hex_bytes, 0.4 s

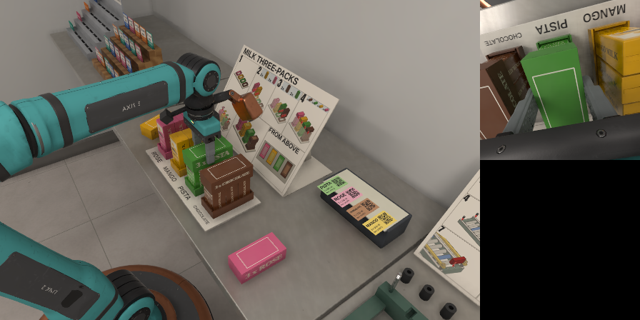R -94 572 711, 0 100 1, -56 0 83, 55. Base. Camera 694, 0 64 77, 100 0 0

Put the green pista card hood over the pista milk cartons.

7FD7FC802800800800858800800800
